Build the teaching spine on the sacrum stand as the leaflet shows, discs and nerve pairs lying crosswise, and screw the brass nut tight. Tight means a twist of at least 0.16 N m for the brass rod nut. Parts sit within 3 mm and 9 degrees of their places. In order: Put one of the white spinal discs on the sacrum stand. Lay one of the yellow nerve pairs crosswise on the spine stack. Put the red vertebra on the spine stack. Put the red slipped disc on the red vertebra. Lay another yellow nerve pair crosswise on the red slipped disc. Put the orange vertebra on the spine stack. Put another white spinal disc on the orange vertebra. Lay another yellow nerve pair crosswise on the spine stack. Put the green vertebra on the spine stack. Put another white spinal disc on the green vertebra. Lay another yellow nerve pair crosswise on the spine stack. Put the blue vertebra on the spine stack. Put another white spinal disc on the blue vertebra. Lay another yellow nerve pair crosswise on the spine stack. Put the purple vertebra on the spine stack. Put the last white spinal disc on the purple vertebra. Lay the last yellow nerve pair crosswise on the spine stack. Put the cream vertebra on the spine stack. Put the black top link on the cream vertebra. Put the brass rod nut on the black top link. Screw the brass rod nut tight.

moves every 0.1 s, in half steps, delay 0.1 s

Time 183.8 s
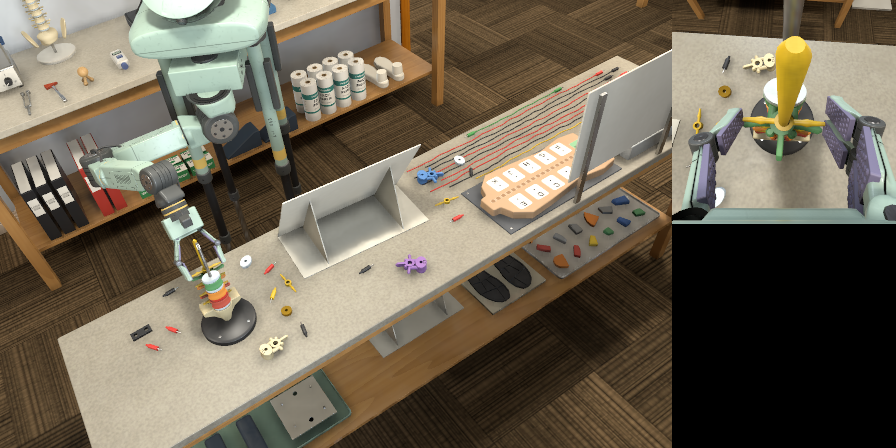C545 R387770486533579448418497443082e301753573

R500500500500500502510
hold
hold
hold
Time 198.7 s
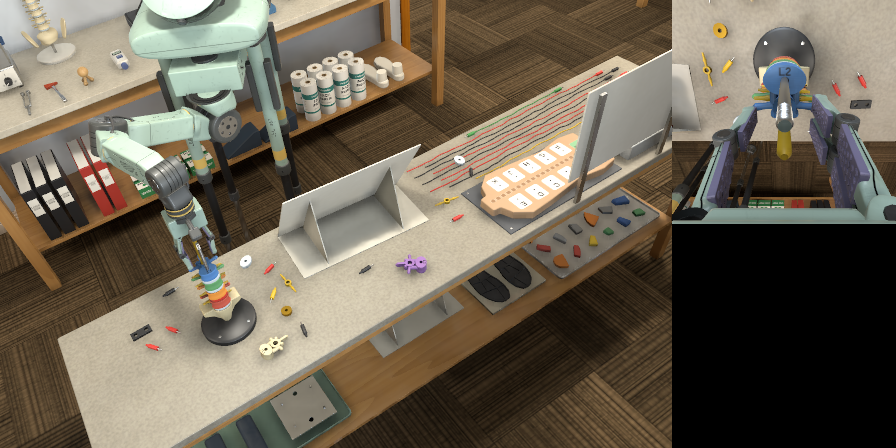C545 R384756492500600499415500447055e324713557

R479528586502482500500
R508562572502472500500
R529584562502464500500
R534590558502462502500
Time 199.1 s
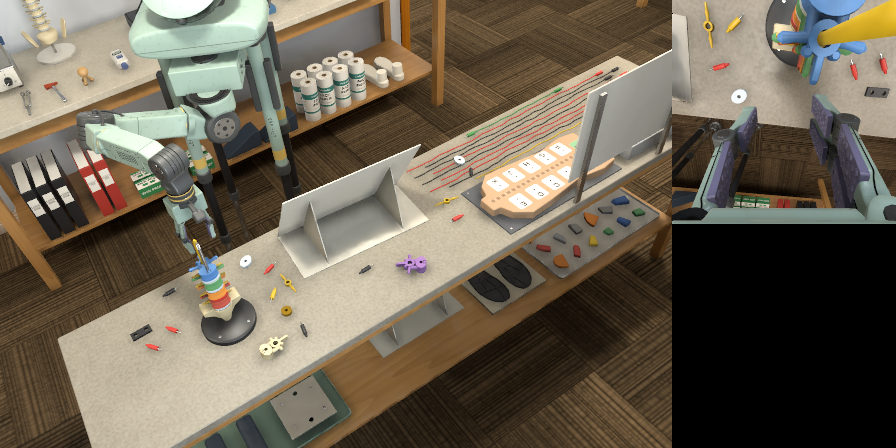C545 R385768508500600499427500432055e315718565

R534590558502462502500
R534588556502462500500
R534588556502462498504
R534590558502462498500
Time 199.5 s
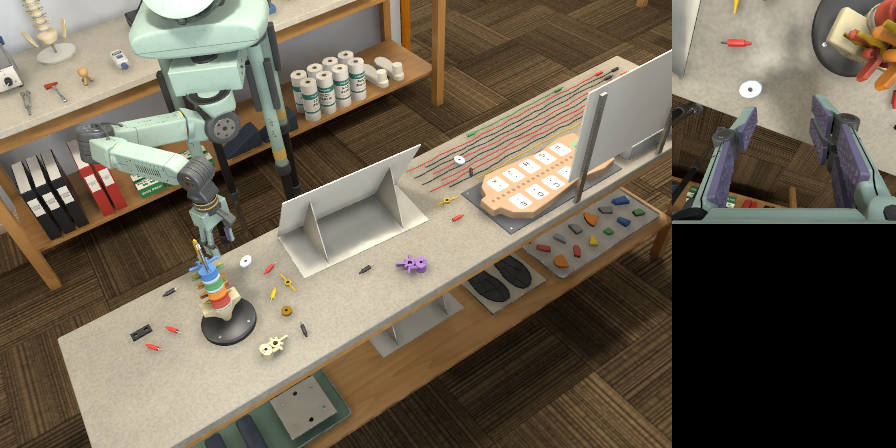C545 R392787520500600500449500414056e312728563

R533582554500466500500
R528568545500472500500
R519548533500480498497
R510528518500488498500
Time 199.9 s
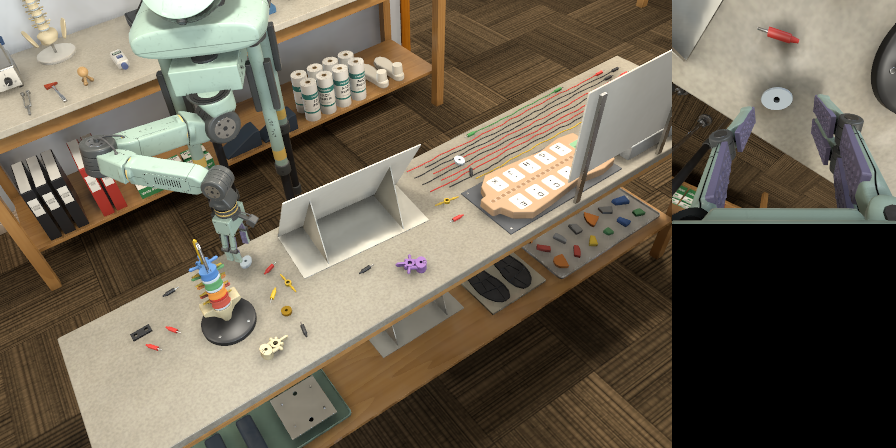C545 R398802530500600500469500405059e313735559

R506512509500494500500
R502504502
hold
hold
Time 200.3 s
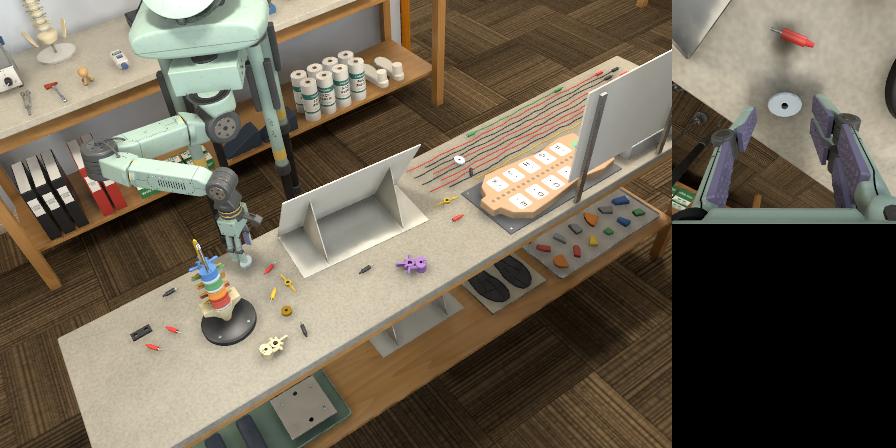C545 R399804531500600500472500404056e313735559

hold
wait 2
R500516500500498500500
R498534500500496500500
R498546500500496500500
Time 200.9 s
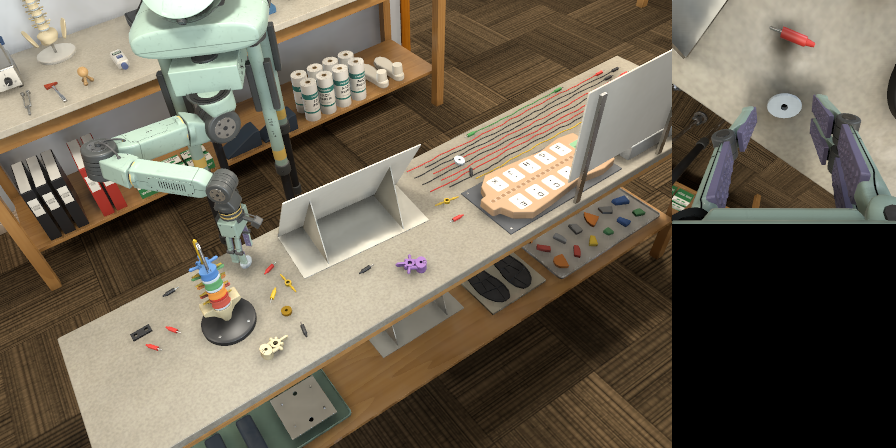C545 R398808531500600500473500404056e313737558

R500546500
R500534500
R500522500500500500500
R500510500
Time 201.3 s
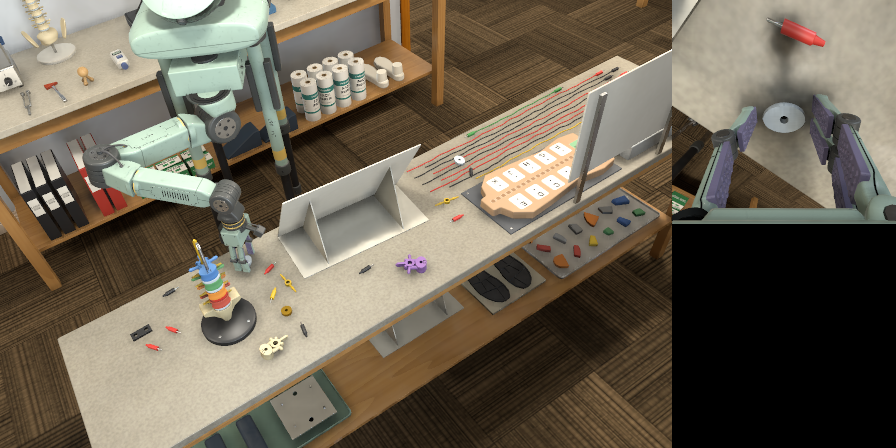C545 R398815531500600500474500403056e313741557

hold
hold
R500500500500500500485
hold
hold
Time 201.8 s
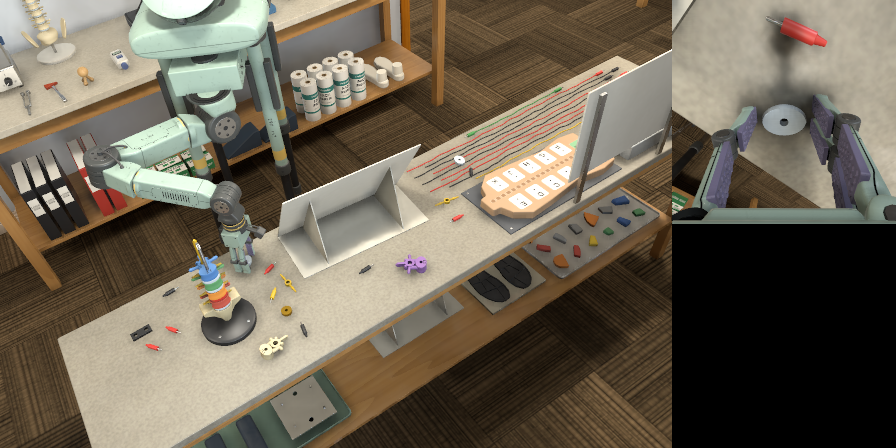C545 R398816531500600500474500403054e313741557

hold
hold
hold
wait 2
R500482500
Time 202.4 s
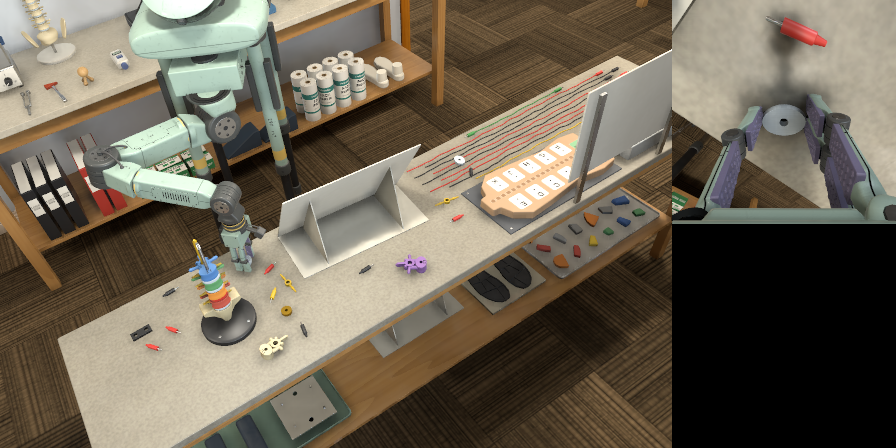C545 R398816531500600500474500403044e313741557

R500458498
R502428489500506500500
R504406481500512500500
R506398470500520500500
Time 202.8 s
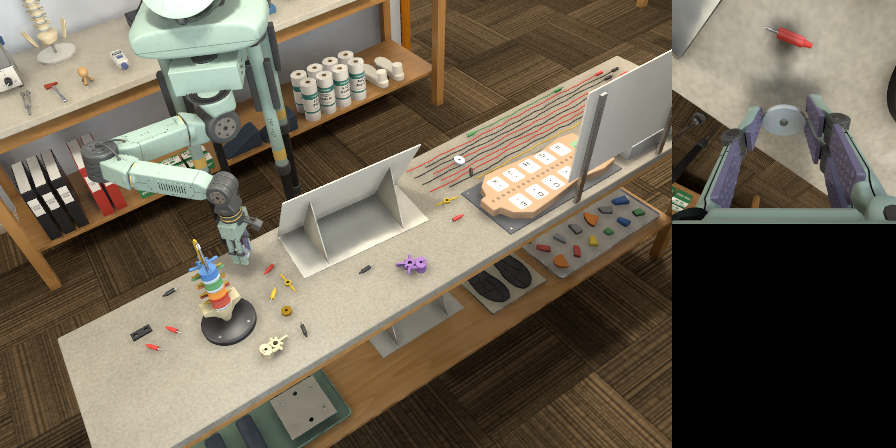C545 R399801529500600500470500405044e313734559

R509398462502524500500
R510398457502526500500
R509396455500528500500
R509396455500528500500
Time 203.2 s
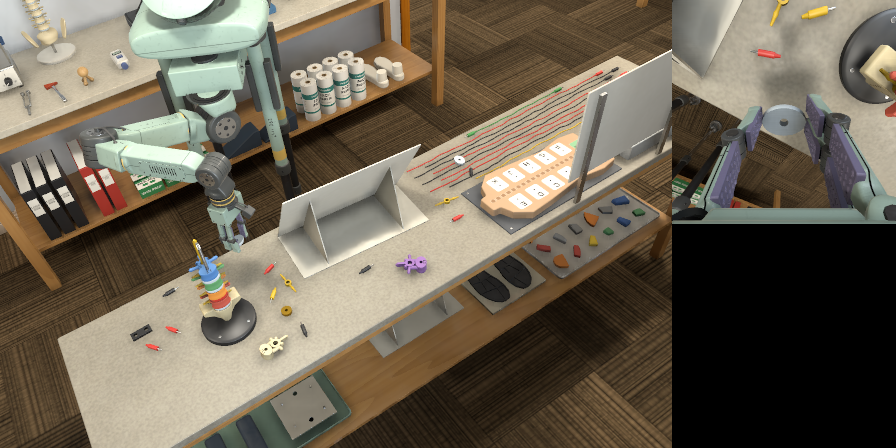C545 R400779520500600500452500412044e318722558

R507394454500528500500
R505400452500526502500
R501398447500528502500
R494406442500528500500
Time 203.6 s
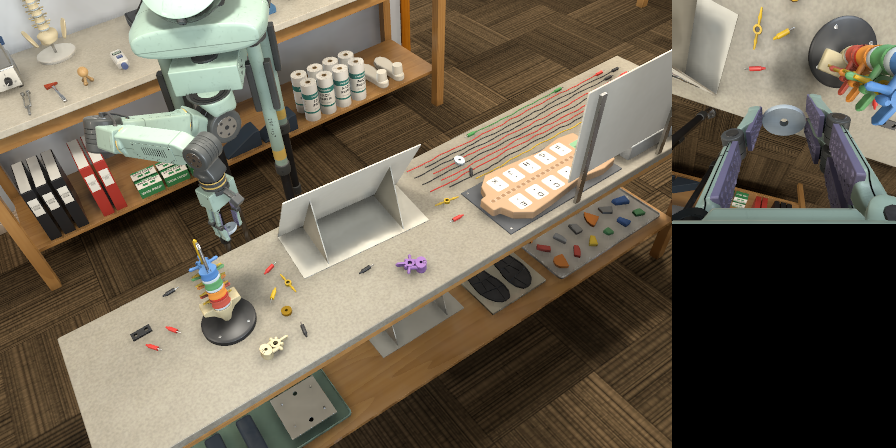C545 R401756509500600501435501424044e326711557

R485410436498528500500
R475418427498528500500
R470426420500528500500
R469446418500524500500
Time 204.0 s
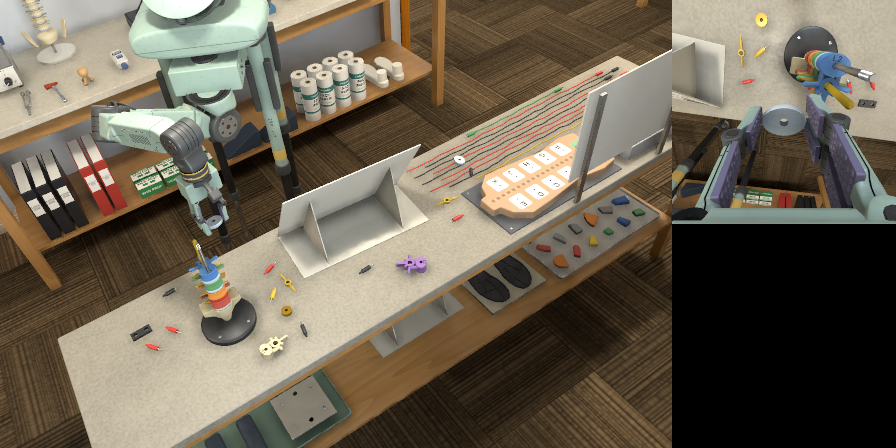C545 R397738494501600501420502440044e335704554

R473462418498518502500
R482488430498510502500
R489508447
R494516469
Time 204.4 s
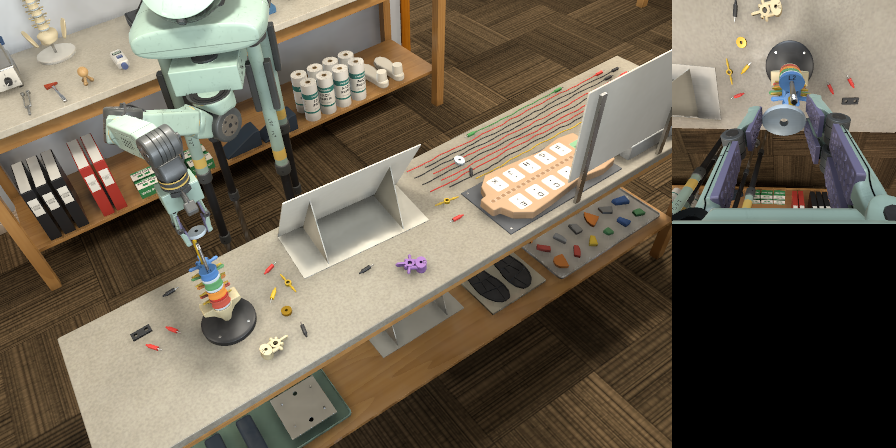C545 R392733480501600501415501447044e344705549

R497514486
R500512498498500500500
R500510500
R500510500
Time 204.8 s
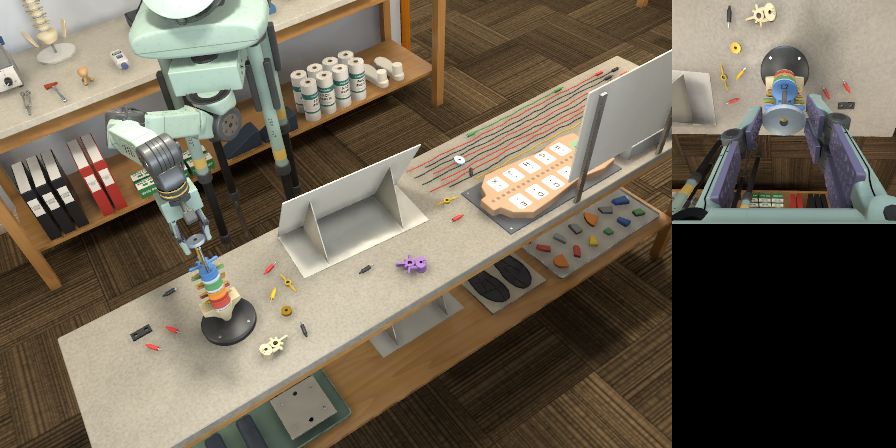C545 R392736478500600500415500447044e344706548

R500510500
hold
hold
hold
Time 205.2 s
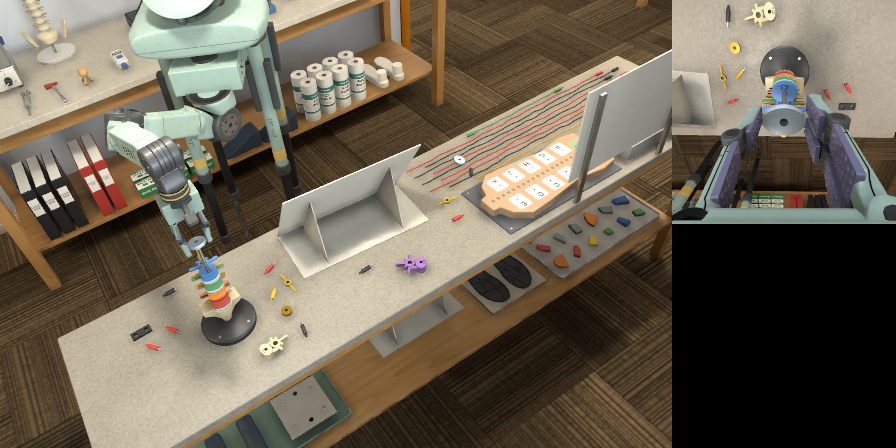C545 R392737478500600500415500447044e343706548

R500508500
R500518500
R500530500
R500542500
R500562500
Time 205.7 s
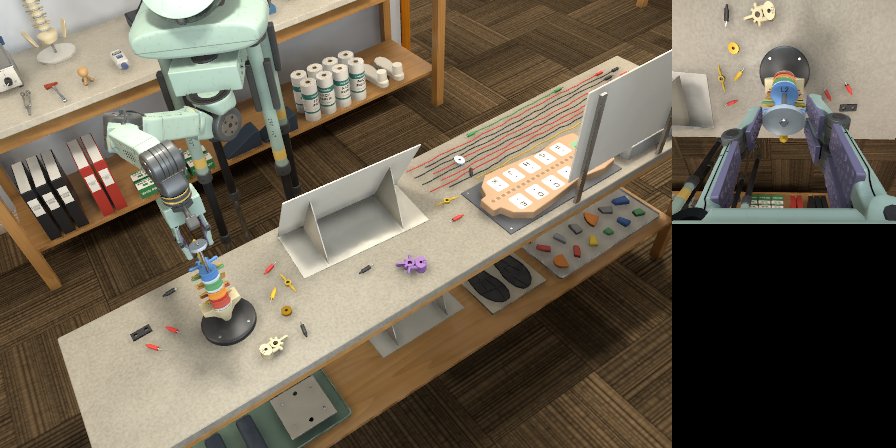C545 R392742478500600500415500447044e341709548

R500574500
R500570500
R500550500
R500532500
